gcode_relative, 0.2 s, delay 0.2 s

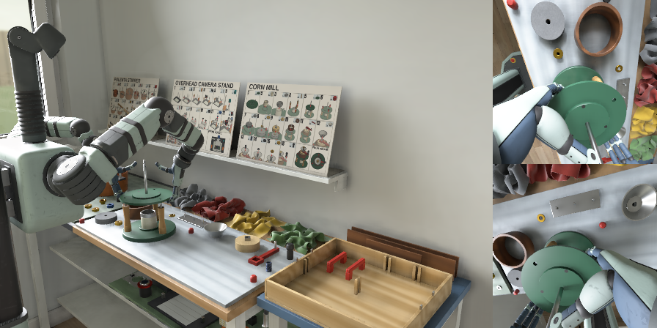R 494 43 203, -45 82 -35, 12 -33 -94, 81, tips 13 -31 89, 18 110 90, 3 110 91, -10 110 88. L 432 132 203, 64 -71 -30, 25 -18 95, 81, tips 12 31 89, 18 -110 89, 3 -111 91, -11 -111 87. Base. Camera -375 -1211 657, 70 66 -25, 68 -73 -1

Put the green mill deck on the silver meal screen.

G4 P0
